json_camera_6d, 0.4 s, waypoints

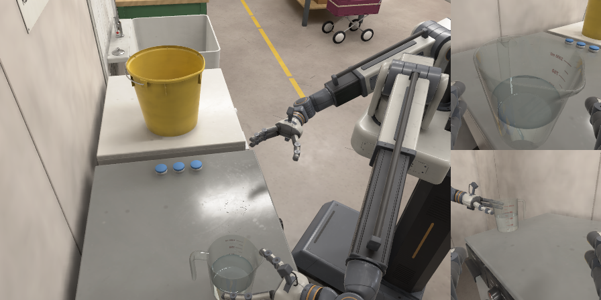R 154 -4 1154, -52 59 -62, -85 -34 40, 126, tips 0 -75 145, 12 74 146, -12 74 147. L 52 289 841, -77 -9 63, 58 -52 63, 126, tips 0 75 145, 12 -74 147, -12 -74 147. Camera 867, 1 -77 -64
{"right": {"position": [0.154, -0.004, 1.154], "rotation": [-0.024, -0.735, -0.678, -0.851, -0.340, 0.399], "gripper": 0.126, "thumb": [0.000, -0.075, 0.145], "index": [0.012, 0.074, 0.146], "middle": [-0.012, 0.074, 0.147]}, "left": {"position": [0.052, 0.289, 0.841], "rotation": [-0.270, -0.852, -0.448, 0.580, -0.515, 0.631], "gripper": 0.126, "thumb": [0.000, 0.075, 0.145], "index": [0.012, -0.074, 0.147], "middle": [-0.012, -0.074, 0.147]}}

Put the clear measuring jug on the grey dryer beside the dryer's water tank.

{"right": {"position": [0.154, -0.004, 1.154], "rotation": [-0.025, -0.735, -0.678, -0.851, -0.340, 0.400], "gripper": 0.126, "thumb": [0.000, -0.075, 0.145], "index": [0.012, 0.074, 0.147], "middle": [-0.012, 0.074, 0.147]}, "left": {"position": [0.102, 0.260, 0.788], "rotation": [-0.270, -0.852, -0.448, 0.581, -0.515, 0.630], "gripper": 0.126, "thumb": [0.000, 0.076, 0.146], "index": [0.012, -0.074, 0.147], "middle": [-0.012, -0.073, 0.147]}}
